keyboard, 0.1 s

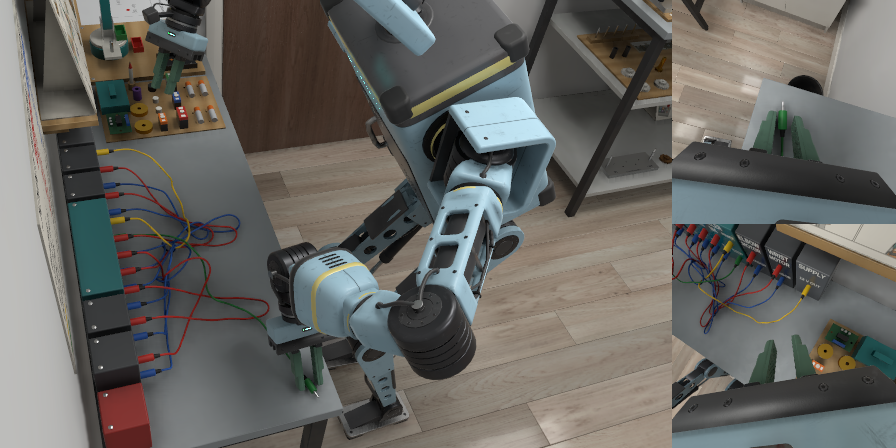R -238 928 1228, -24 86 -45, -88 0 48, 23. L 92 1091 664, 21 85 -48, -92 0 -40, 23. Base. Camera 1110, 9 72 69, 99 -13 0

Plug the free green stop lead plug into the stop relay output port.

-
